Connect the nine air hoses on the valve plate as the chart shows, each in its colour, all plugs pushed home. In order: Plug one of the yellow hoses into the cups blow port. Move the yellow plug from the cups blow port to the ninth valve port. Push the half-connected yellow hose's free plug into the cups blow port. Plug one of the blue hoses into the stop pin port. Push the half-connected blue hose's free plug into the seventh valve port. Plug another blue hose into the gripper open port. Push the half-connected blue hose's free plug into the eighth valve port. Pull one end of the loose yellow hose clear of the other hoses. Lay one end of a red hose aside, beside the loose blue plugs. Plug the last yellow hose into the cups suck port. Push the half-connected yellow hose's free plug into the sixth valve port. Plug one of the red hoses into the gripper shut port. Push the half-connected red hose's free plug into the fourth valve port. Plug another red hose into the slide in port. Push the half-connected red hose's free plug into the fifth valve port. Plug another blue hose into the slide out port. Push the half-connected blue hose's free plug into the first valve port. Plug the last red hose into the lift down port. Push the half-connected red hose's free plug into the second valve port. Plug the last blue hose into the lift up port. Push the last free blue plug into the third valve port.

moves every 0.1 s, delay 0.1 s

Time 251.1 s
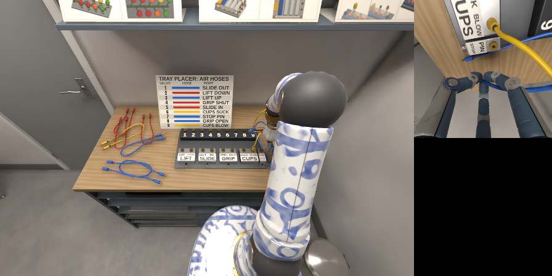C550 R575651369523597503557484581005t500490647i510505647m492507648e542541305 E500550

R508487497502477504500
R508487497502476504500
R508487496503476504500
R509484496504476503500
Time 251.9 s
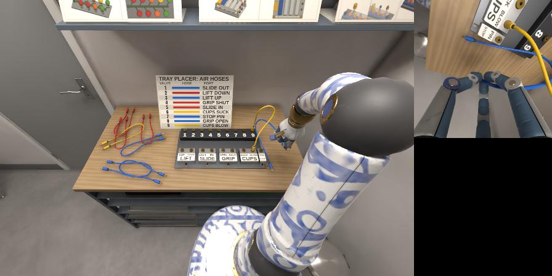C550 R583634365508597523498477597005t500490647i509505647m492507648e549533287 E500550

R516452495501500500500
R515452495500504500500
R512461496500505500500t500500499m502496498
R509472498500504500500m504494497
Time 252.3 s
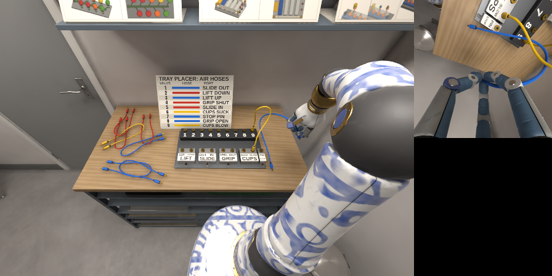C550 R589615363508597524501475597005t500490647i509505647m491506648e547531280 E500550

R505486499t500500498m505491496
Rt500502498m506490495
Rt500504498
Rt500507498m507491495
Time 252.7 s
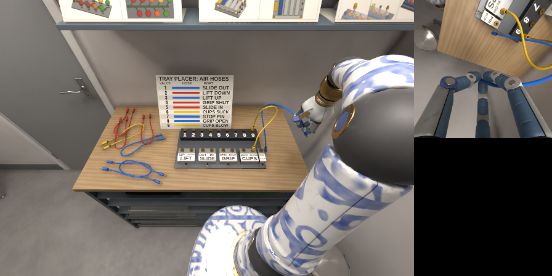C550 R590611363509597524502476597005t500487647i510503647m492504647e547531279 E500550

hold
hold
hold
R500499500
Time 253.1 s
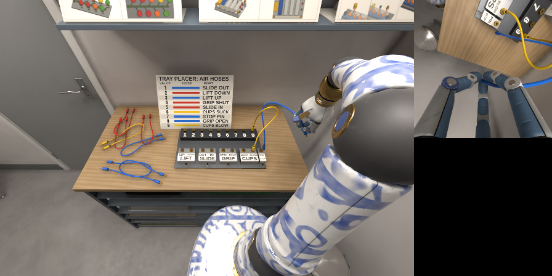C550 R590611363509597524502476597005t500489647i509504647m492505648e547531279 E500550

hold
hold
hold
hold
